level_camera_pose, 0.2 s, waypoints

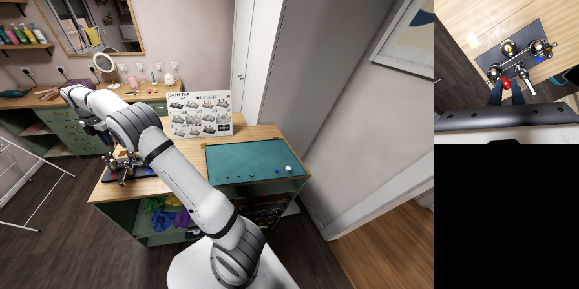R -493 454 501, 1 100 -1, 96 -2 -29, 17. Base. Head -31 43. Camera 657, 0 68 74, 100 0 0
R377613375501600499596498471017 B500500500 E500500

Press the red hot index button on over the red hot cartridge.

R368616374501600499596499471009 E501500
